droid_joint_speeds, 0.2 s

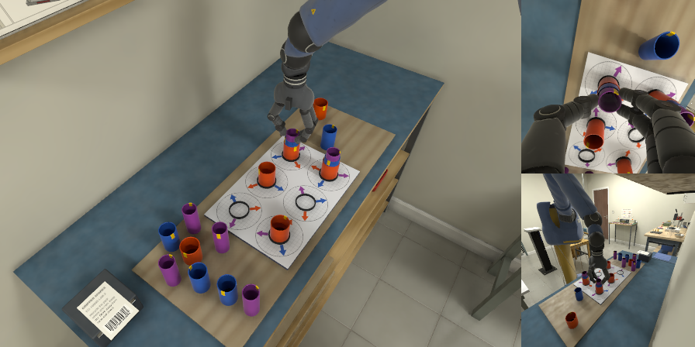R joints -11 131 -50 100 -23 31 -45, 383 -913 118, -1 1 -100, -86 51 2, 29, tips 0 -26 176, 15 27 178, -15 25 177. Torso joints 706. Camera 583 -109 887, -9 -65 -76, -99 13 0

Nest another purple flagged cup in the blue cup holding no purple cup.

[0.00, 0.00, 0.00, 0.00, 0.00, 0.00, 0.00, 0.78, 0.000, -0.042, 0.010, 0.000, 0.043, 0.008, 0.000, 0.033, 0.007, 0.000]
